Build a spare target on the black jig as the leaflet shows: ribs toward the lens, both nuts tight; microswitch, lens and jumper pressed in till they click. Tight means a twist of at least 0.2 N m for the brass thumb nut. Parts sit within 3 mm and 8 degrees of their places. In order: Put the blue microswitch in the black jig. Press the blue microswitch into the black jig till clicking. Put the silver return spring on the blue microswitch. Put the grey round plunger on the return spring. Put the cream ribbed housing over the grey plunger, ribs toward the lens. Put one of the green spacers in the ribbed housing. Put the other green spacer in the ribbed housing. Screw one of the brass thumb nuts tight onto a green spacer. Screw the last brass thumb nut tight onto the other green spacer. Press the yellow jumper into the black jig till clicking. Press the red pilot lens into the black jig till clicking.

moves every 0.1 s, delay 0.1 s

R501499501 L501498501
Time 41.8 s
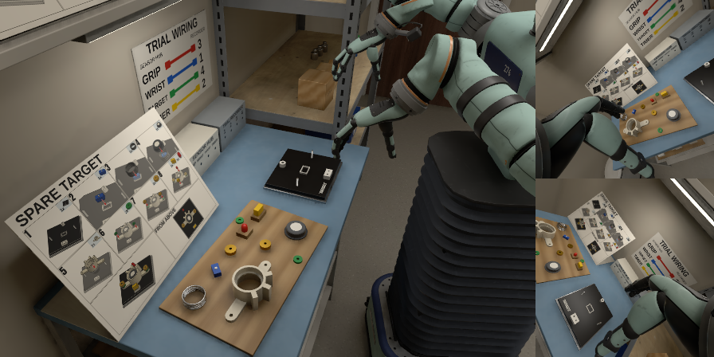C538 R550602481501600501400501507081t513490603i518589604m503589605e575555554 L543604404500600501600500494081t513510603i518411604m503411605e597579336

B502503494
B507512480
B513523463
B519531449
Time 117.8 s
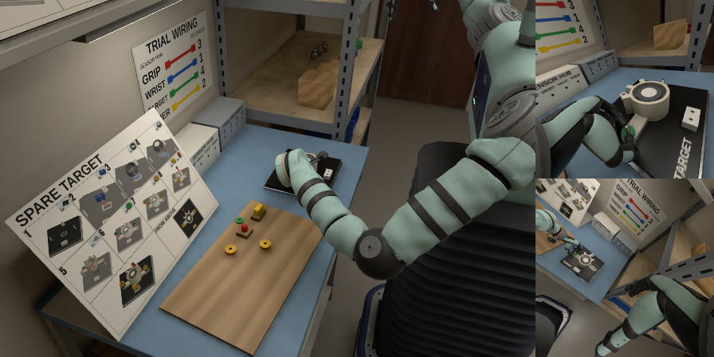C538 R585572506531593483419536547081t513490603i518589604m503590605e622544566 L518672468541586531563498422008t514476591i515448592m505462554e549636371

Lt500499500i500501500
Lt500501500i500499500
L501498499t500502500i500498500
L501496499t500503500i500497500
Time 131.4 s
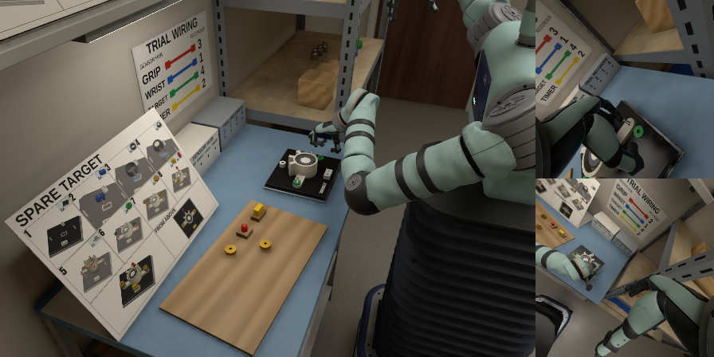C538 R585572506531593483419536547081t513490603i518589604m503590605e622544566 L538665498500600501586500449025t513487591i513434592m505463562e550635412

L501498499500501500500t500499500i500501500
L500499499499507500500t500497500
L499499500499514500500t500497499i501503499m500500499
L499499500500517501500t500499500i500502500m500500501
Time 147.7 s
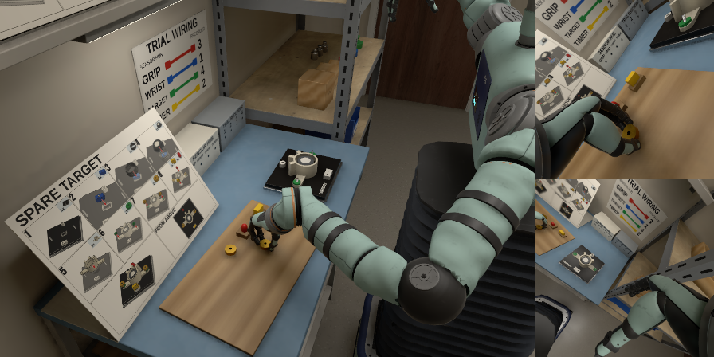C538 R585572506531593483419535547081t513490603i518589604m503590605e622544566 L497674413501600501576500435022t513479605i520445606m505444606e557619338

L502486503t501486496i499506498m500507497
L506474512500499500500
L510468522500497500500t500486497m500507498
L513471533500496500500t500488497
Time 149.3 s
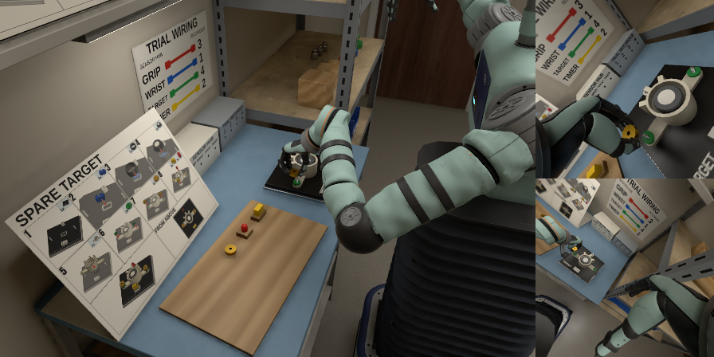C538 R585572506531593483419536547081t513490603i518589604m503590605e622544566 L516662468500600501586500448019t513478604i520447605m505446605e542630381

hold
hold
hold
hold
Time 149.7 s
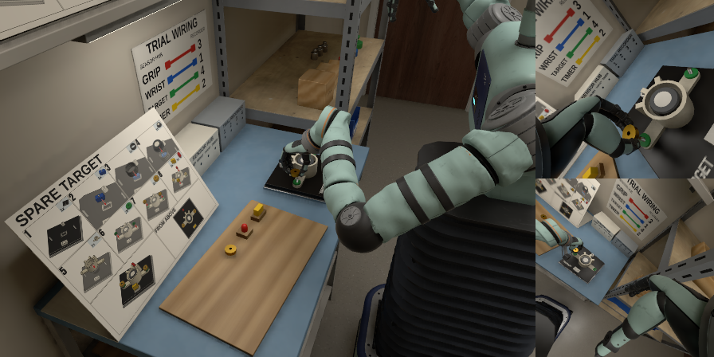C538 R585572506531593483419536547081t513490603i518589604m503590605e622544566 L516662468500600501586500448019t512478605i520447605m506445606e542630381

hold
L500499498500499500500
hold
hold
hold
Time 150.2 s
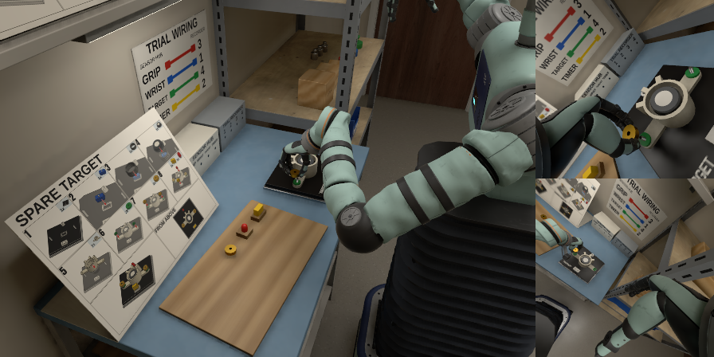C538 R585572506531593483419536547081t513490603i518589604m503590605e622544566 L516663468500600501586500449019t512478605i520447605m506445606e542630381

hold
L503500500
L504501500
L504501500
L504501500
L502501499
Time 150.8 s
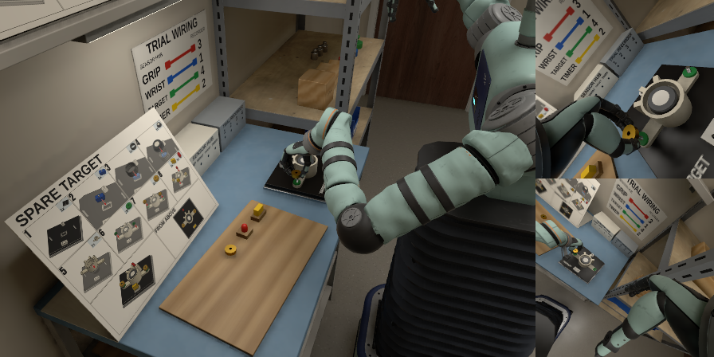C538 R585572506531593483419536547081t513490603i518589604m503590605e622544566 L517664468500600501586500449019t512478605i520447605m506445606e543631381

L501501499500499500500t501490497
L501500499500495500500
L501500499
L501500500500502500500
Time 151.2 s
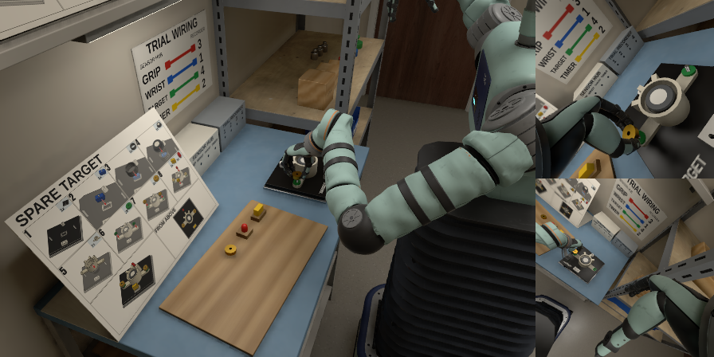C538 R585572506531593483419536547081t513490603i518589604m503590605e622544566 L518664468500600501588500453019t513478604i520446605m506445606e543632382

L501500500500505500500
L500500500500500500500
L500501499500496500500
L501501500500500500500
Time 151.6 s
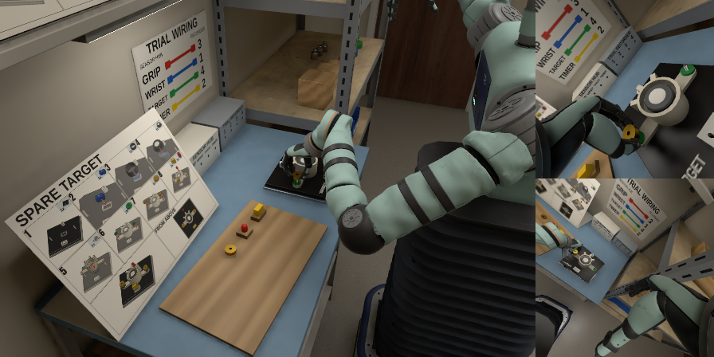C538 R585572506531593483419535547081t513490603i518589604m503590605e622544566 L518665468501600501587500451019t513478604i520447605m506446606e543632382

L501501500500504500500
L501501499
L501501499
L501501499
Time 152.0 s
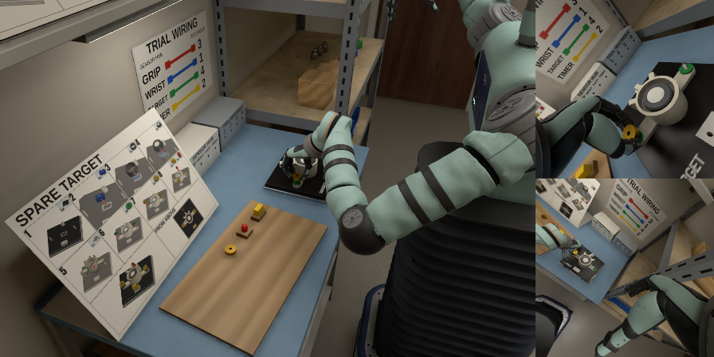C538 R585572506531593483419536547081t513490603i518589604m503590605e622544566 L518666468501600500586500449019t513478604i520447605m506446606e543632381

hold
L500500499
hold
L500500499
L500501499t500488497m499507497
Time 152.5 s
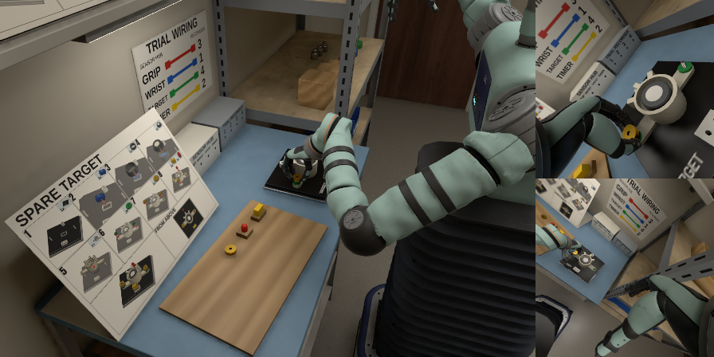C538 R585572506531593483419535547081t513490603i518589604m503590605e622544566 L518667468501600501586500449019t513478604i520447605m506446605e544632381

Lt500487497i499504499
L500499499t500486497m499508497
hold
L500499499t500486496m500507497
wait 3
Lt500488497i500503499m500506498
L500500499t500495499i500501500m500503499
L497500500t500501500i500499500m500499500
L494500502t500501500
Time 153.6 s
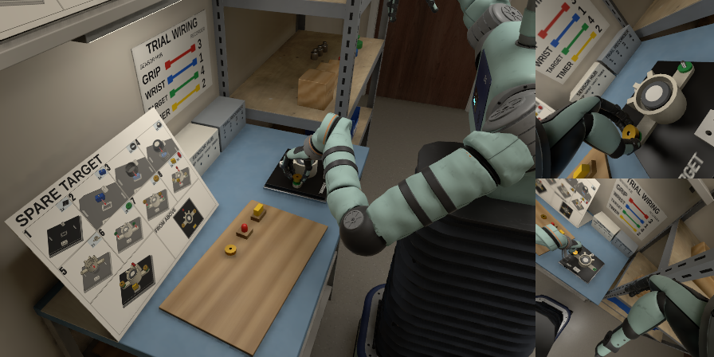C538 R585572506531593483419535547081t513490603i518589604m503590605e622544566 L517667468501600500586500449021t514480605i520447605m506446605e543632382

L491499504t500501500i500498500m500497500
L489499504t499499499i500497500m500497500
L488499500t499497499i500494500m500494500
L488499496t498498499i500488500m500489500
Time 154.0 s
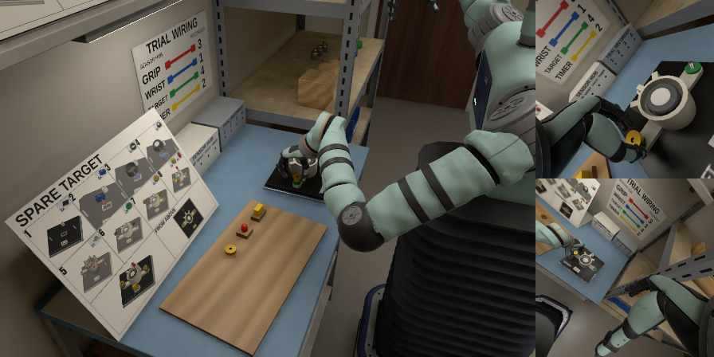C538 R585572506531594483419535547081t513490603i518589604m503590605e622544566 L514667469501600500586499449036t515493605i520445605m506444605e543632383

L488500496i500489500m500490500
L488499499t498492499
L490498505t500491500
L494498509t502491500
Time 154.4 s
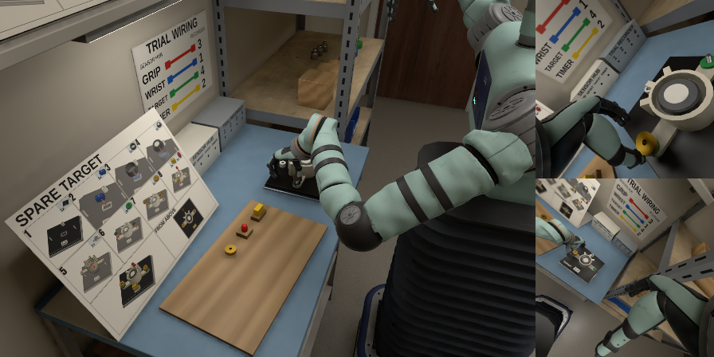C538 R584572506531593483419536547081t513490603i518589604m503590605e622544566 L509668469501600500586499449045t510491604i520433605m506433605e541630383

L500498511
L504498511t504497500
L507498511t505499501
L510498509t506502501
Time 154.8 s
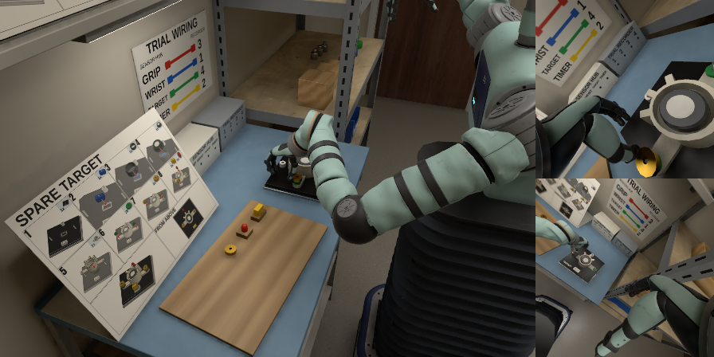C538 R584572506531593483419536547081t513490603i518589604m503590605e622544566 L509667473501600500586500449038t509483603i520433605m506433605e541630387

L512499504t506505501
L513500499t506508501
L512500494t504510501
L509500490t501512501
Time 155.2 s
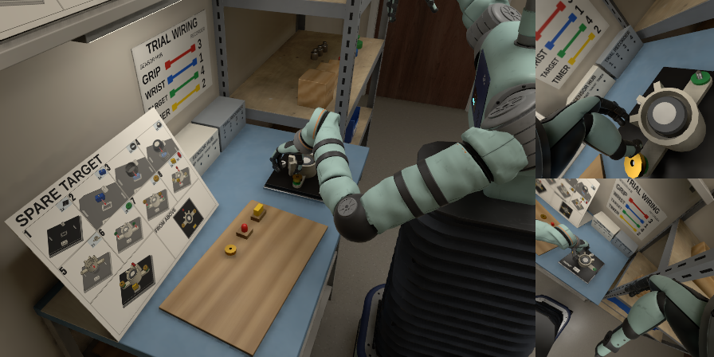C538 R585572507531593483419536547081t513490603i518589604m503590605e622544566 L513667474501600500586500449038t518483604i520433605m506433605e542632388

L504499488t497512500
L499499487t495509500
L495499487t493506499
L492499490t492502499
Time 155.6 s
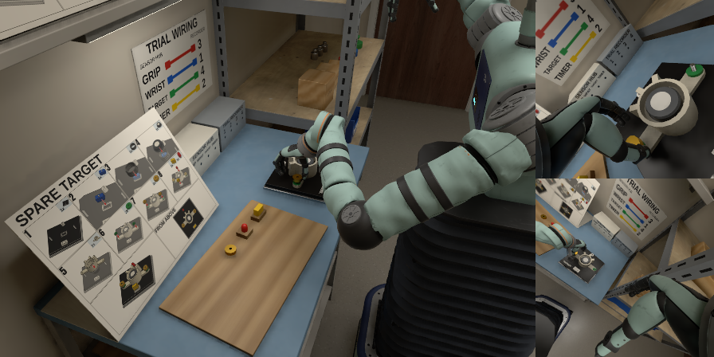C538 R585572506531593483419535547081t513490603i518589604m503590605e622544566 L514668470501600501586500449051t519497604i520433605m506433605e543632383

L489499494t491498500
L489498498t492494500
L491498504t494492500
L494499508t498490500
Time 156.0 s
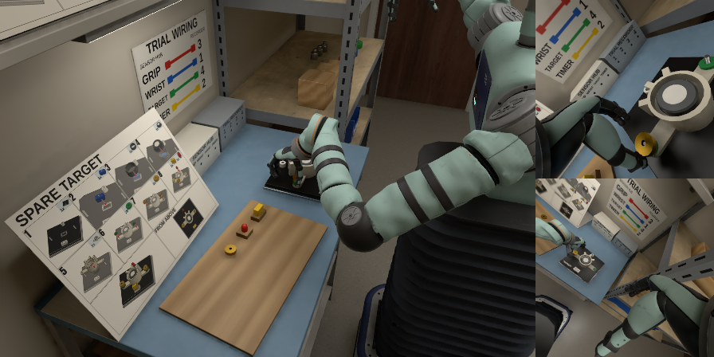C538 R585572506531593483419535547081t513490603i518589604m503590605e622544566 L509668469501600500586500449051t508496604i520433605m506433605e542631383

L499499510t501492500
L503499511t505492501
L507499511t508493501e499499509
L511499509t511496501
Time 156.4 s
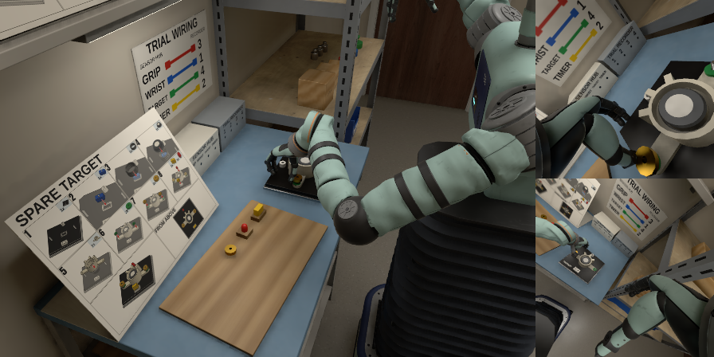C538 R584572506531593483419536547081t513490603i518589604m503590605e622544566 L509668473501600500586500449040t504485603i520433605m506433605e541630387

L513499505t512501501
L514499501t511506501
L512500495t508510501
L508500490t504511501
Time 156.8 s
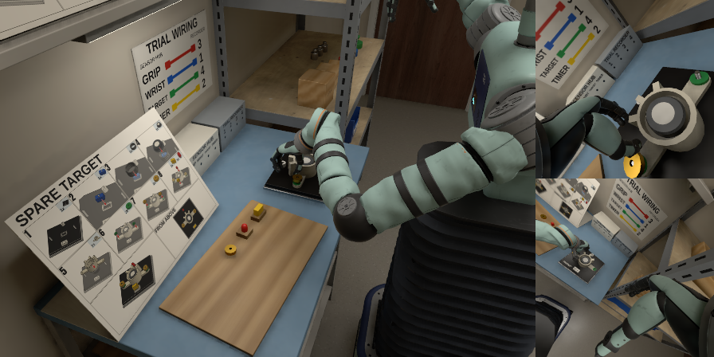C538 R585572507531593483419536547081t513490603i518589604m503590605e622544566 L513668475501600500586500449036t516482604i520433605m506433605e542631388

L503499487t501509500
L499499487t498508500
L495499488t495506500
L491499490
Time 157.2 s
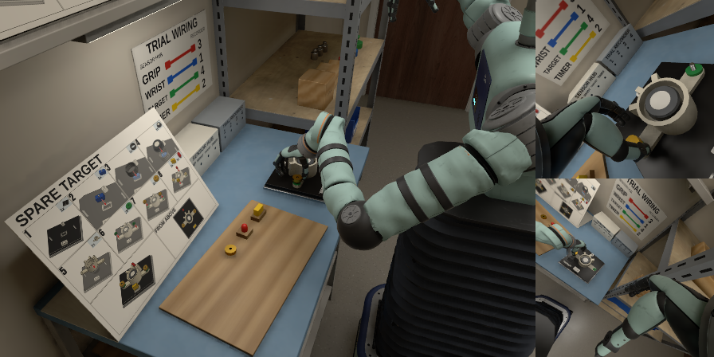C538 R585572507531593483419536547081t513490603i518589604m503590605e622544566 L514668470501600501586500449048t522493604i520433605m506433605e543632384

L489499494t493500500
L488499498t492495501
L489498503t491491500
L491498508t493488500
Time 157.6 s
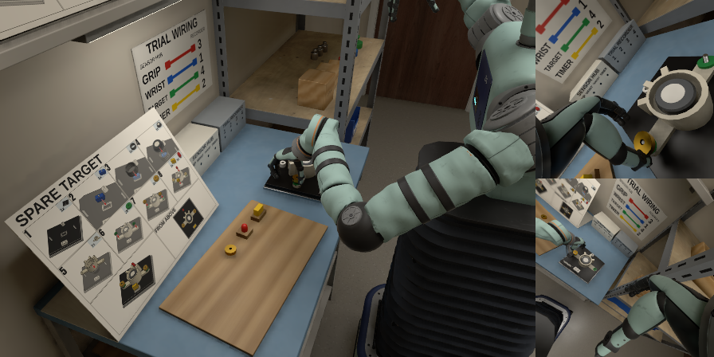C538 R585572506531594483419535547081t513490603i518589604m503590605e622544566 L509668469501600500586499449055t512500604i520433605m506433605e542630383

L497498512t497486500
L502498513t502487500
L507498511t506490500
L511498509t508494501
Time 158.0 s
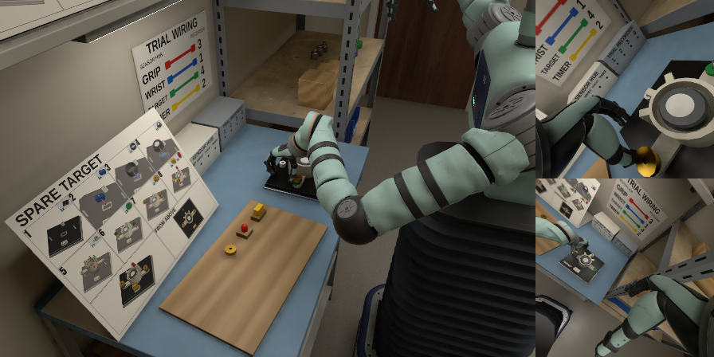C538 R584572506531593483419536547081t513490603i518589604m503590605e622544566 L509668473501600500586499449039t505484603i520433605m506433605e541630387

L513498505t509500501
L513498500t509505502
L511499495t508510502
L509500491t505513501
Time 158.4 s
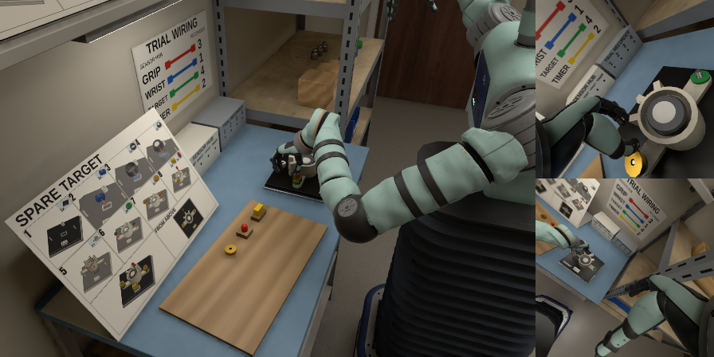C538 R585572507531593483419536547081t513490603i518589604m503590605e622544566 L513668474501600500586500449033t516478604i520433605m506433605e542632388

L505500488t501514501
L500499486t496514500
L494499487t494512500
L491499489t493507500e496494491
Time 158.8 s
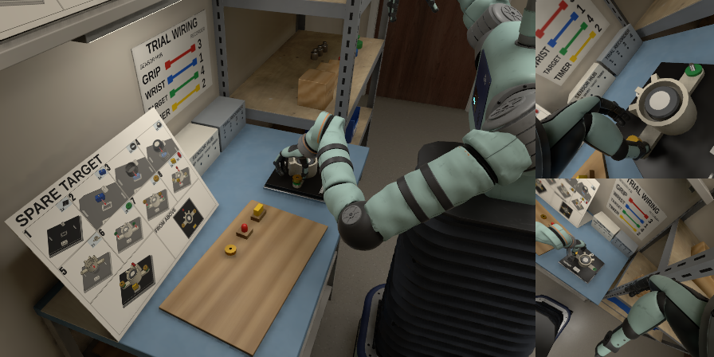C538 R585572507531593483419535547081t513490603i518589604m503590605e622544566 L514668470501600501586500449050t521495604i520433605m506433605e543632383

L489499493t492501500
L489499499t491496500
L491498505t493493500
L494498508t496491500
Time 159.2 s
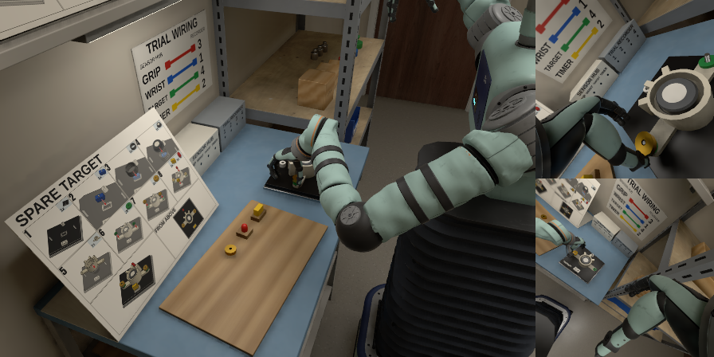C538 R585572506531593483419536547081t513490603i518589604m503590605e622544566 L509668469501600500586499449054t510499604i520433605m506433605e542630383

L498498511t500490500
L502498512t503489500
L507498511t507490501
L511498510t510493501
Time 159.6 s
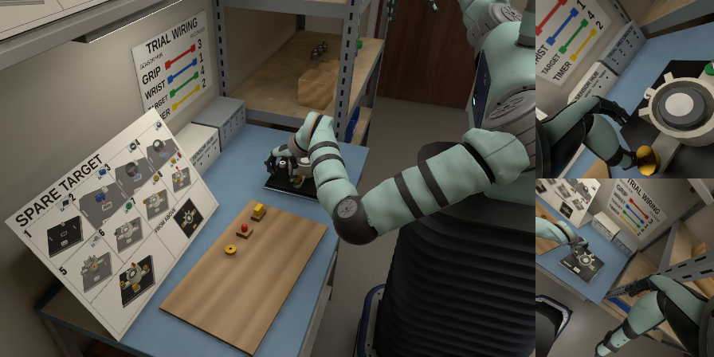C538 R584572506531593483419536547081t513490603i518589604m503590605e622544566 L509668473501600500586500449041t503487603i520433605m506433605e541630387

L513499506t512499501
L514499501t513504501
L512500496t510509501
L509500492t506512502
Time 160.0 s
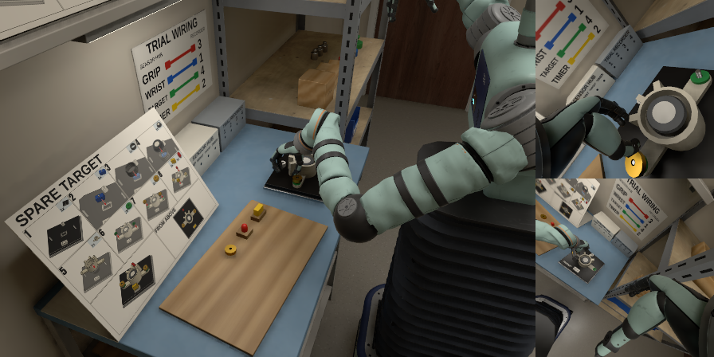C538 R585572507531593483419536547081t513490603i518589604m503590605e622544566 L513668475501600500586500449034t515480603i520433605m506433605e542631388

L504500488t502512501
L499500486t498512501
L495499488t496508500
L493499491t492504500
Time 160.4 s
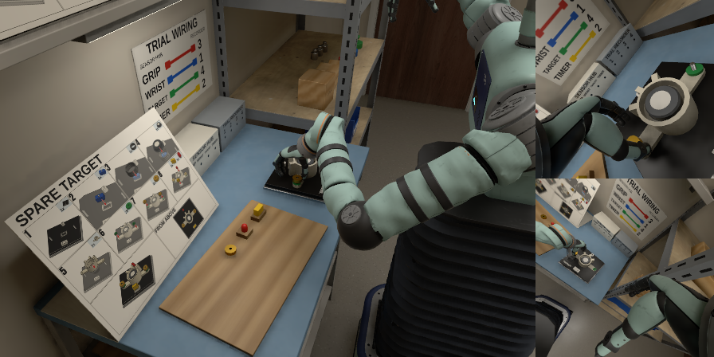C538 R585572506531593483419535547081t513490603i518589604m503590605e622544566 L514668470501600501586500449050t523495604i520433605m506433605e543632384

L494499493t491500500
Lt490496500
Lt491492500
Lt493490500
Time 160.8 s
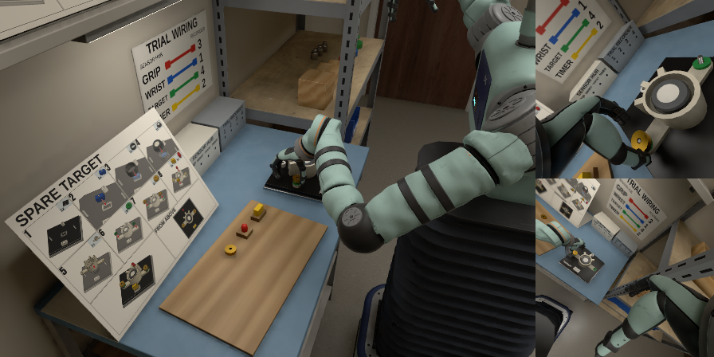C538 R585572506531593483419536547081t513490603i518589604m503590605e622544566 L512668468501600500586500449053t514499604i520433605m506433605e543632382

L499498500t495489500
L496499501t499491500
L493499501t501492500
L493498504t503493500
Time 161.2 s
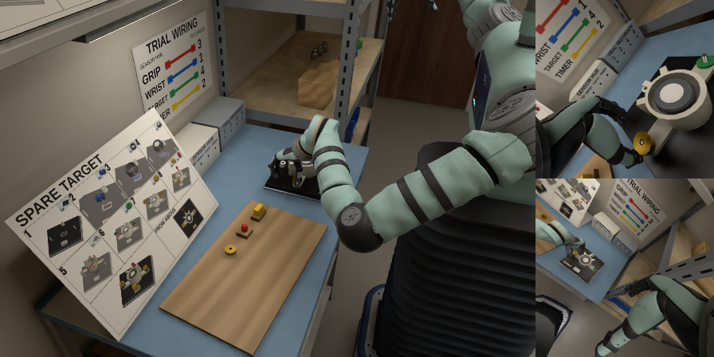C538 R585572506531593483419536547081t513490603i518589604m503590605e622544566 L510668468501600500586500449045t507490604i520433605m506433605e542631382

L495498508t504495500
L499499510t505498500
L503499510t506499501
L508499510t507501501
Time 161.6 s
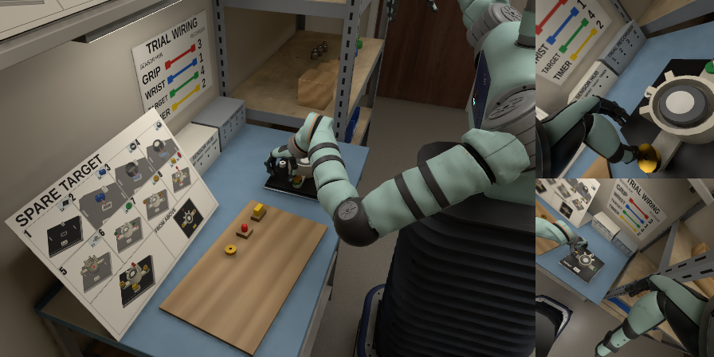C538 R584572506531593483419536547081t513490603i518589604m503590605e622544566 L508668472501600500586500449040t508485604i520433605m506433605e541630385

L511499508t507503501
L512499504t507506501
L512500500t506509501
L508500498t503511500
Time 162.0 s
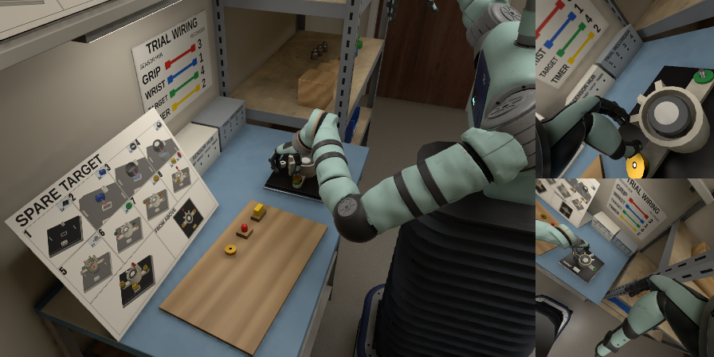C538 R585572507531593483419536547081t513490603i518589604m503590605e622544566 L512668475501600500586500449037t516483605i520433605m506433605e542632388

Lt500511500
Lt498507500
L501499498t496502500
Lt496500500
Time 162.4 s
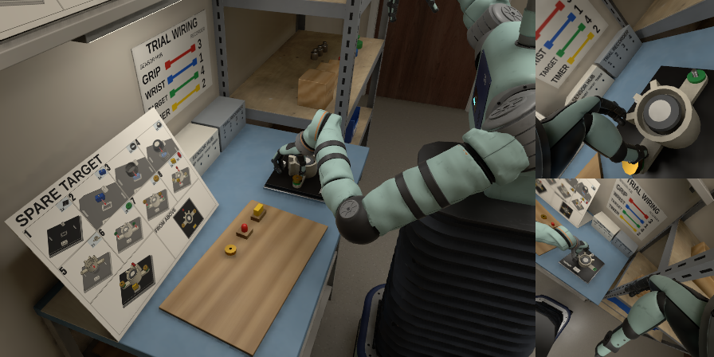C538 R585572506531593483419536547081t513490603i518589604m503590605e622544566 L513668475501600501586500449047t517492605i520433605m506433605e543632388

L501498499t496497500i500502500m500501500
L502495503500497500500i500501500e498497506
L503491506500493501500t497493500i500503500m500503500
L503490504500489500500t499488498i500506499m500506499
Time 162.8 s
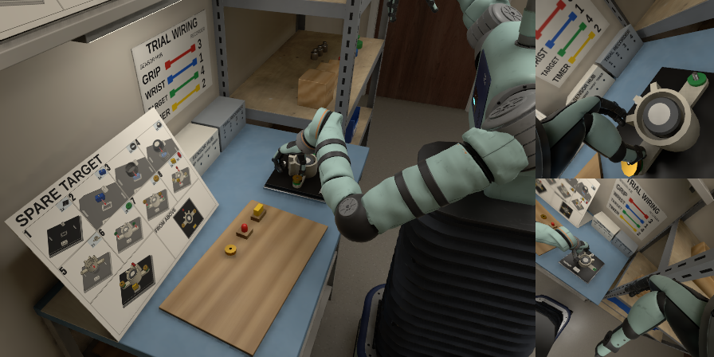C538 R585572506531593483419536547081t513490603i518589604m503590605e622544566 L514667476500600500589500454043t513490605i520434605m506434605e542632391

L503491500500485500500t500486498i499507499m500507499
L503493496500483500500t500501500i500499500m500499500
L503495493500483500500m500496501
L504496491500484501500
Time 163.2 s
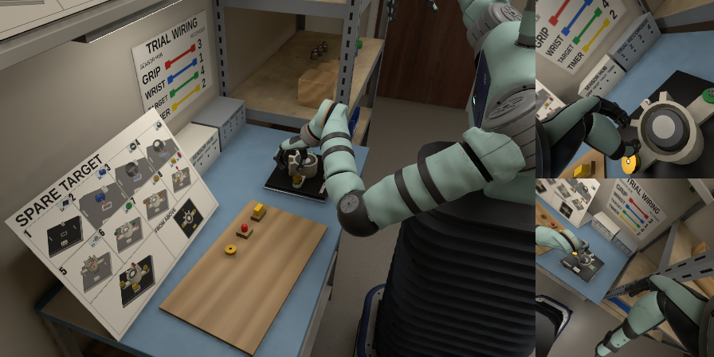C538 R585572506531593483419536547081t513490603i518589604m503590605e622544566 L514664475501600501597499477034t513483604i520437605m506436605e546635396

L505498490500484501500
L505499490500483500500
L505499491500483500500e513511511
L504499491500483500500e513510511
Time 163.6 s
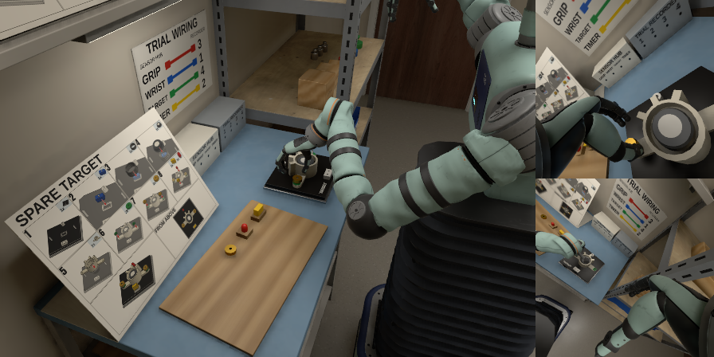C538 R585572506531593483419536547081t513490603i518589604m503590605e622544566 L516664471500600502600500502040t513487605i520435605m506434605e551640399

L503500491499483500500
L503502492499483500500
L503505494500484501500
L502508496500489501500
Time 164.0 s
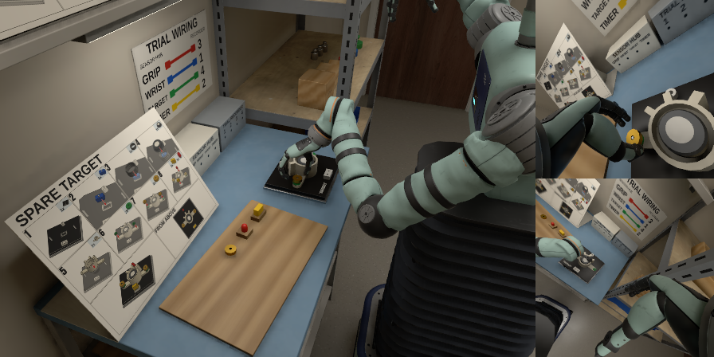C538 R585572506531593483419536547081t513490603i518589604m503590605e622544566 L517666468500600501596500527040t513487605i520435605m506434605e559646405

L501509498500494500500
L500506499500497500500
hold
L501498499
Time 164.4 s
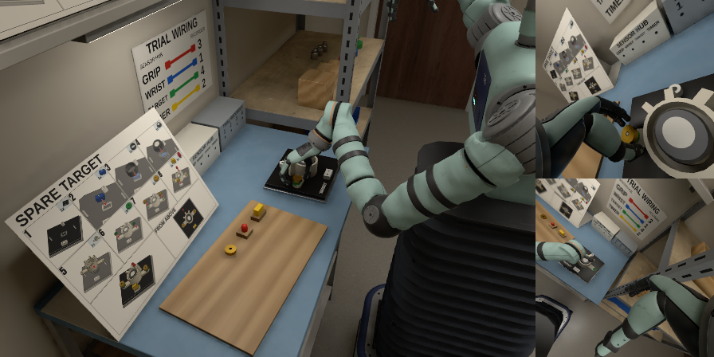C538 R585572506531593483419536547081t513490603i518589604m503590605e622544566 L517668468500600501595500532040t513487605i520435605m506434605e560646406

hold
hold
L501497498
hold
L501497498
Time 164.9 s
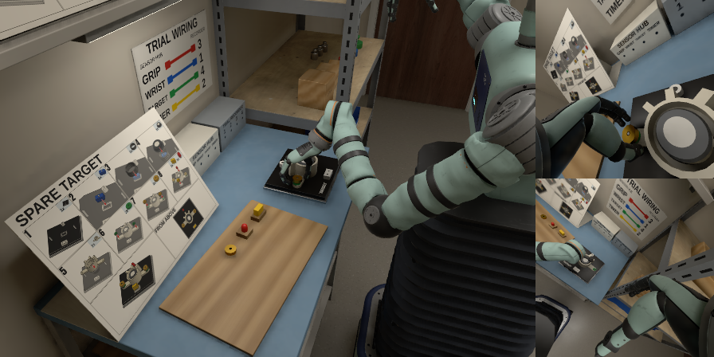C538 R585572506531593483419536547081t513490603i518589604m503590605e622544566 L517668468500600501595500532040t513487605i520435605m506434605e561647406

hold
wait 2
Lt500494500i500505500m500506500
Lt500488500i500511500m500511500
Lt500487500i500511500m500512500
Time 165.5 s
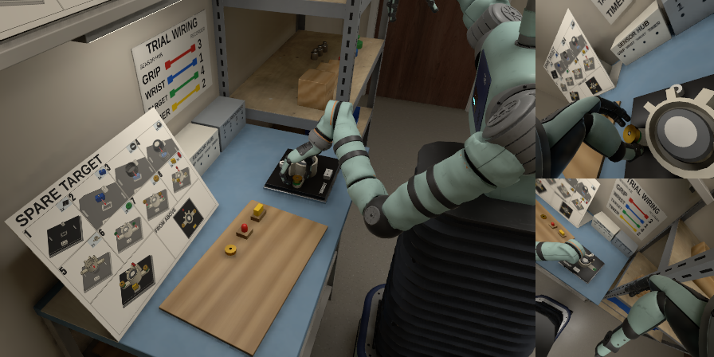C538 R585572506531593483419536547081t513490603i518589604m503590605e622544566 L517668468500600501595500532035t513485605i520437605m506437605e561647406

Lt500489500i500511500m500511500
L500499499t500495499i500500499m500500499
Lt502484494i499503498m499503497
L500499499t503473488i498508496m499508494
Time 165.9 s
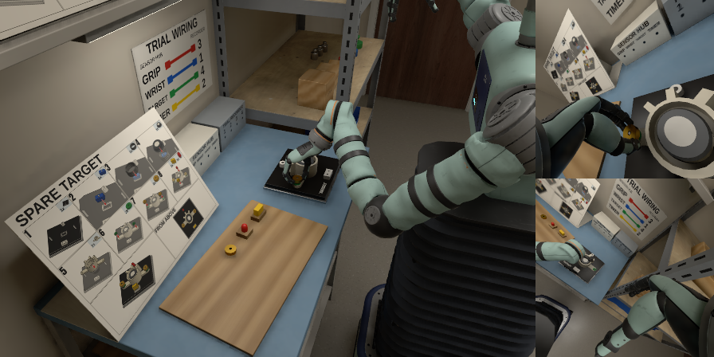C538 R585572506531593483419535547081t513490603i518589604m503590605e622544566 L517668468500600501595500532021t512479605i520445605m506445605e561647406

Lt503472488i498510497m499510495
L499498498500505500500t504471488i498513496m500513495
L499498498500514500500e481491481
L499498498500520500500
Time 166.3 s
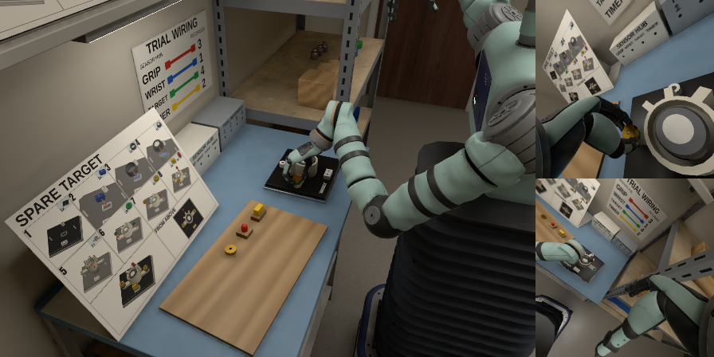C538 R585572507531593483419536547081t513490603i518589604m503590605e622544566 L517668468500600501596500527018t512476604i519445604m505446604e558645402

L499498499500523500500i499513496
L499498499500523500500t503471488m499511496
L499498499500523500500
L499498500500523500500e481481476
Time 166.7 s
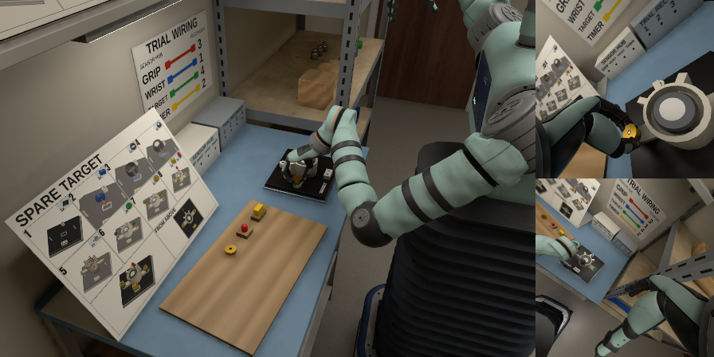C538 R585572506531593483419535547081t513490603i518589604m503590605e622544566 L518668468500600501600500493018t513477604i520446605m506447604e549639391

L499498499500523500500
L499498499501521500500
L500498499501518500500
L500498499500515500500
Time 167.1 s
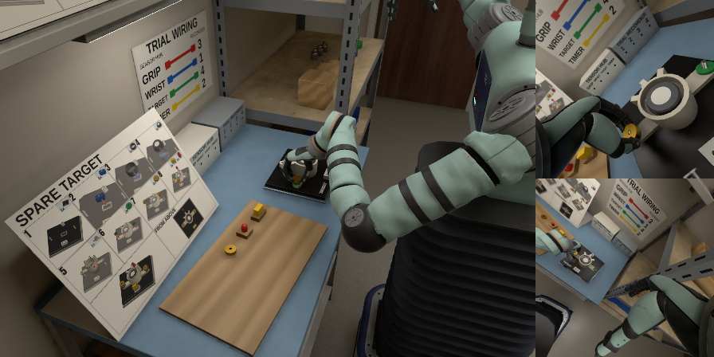C538 R585572506531593483419536547081t513490603i518589604m503590605e622544566 L518668468500600501592500462018t513477604i520446605m505448604e544633383

L499498500500514500500
L499498500500514500500
L499498499500514500500
L499498499500514500500
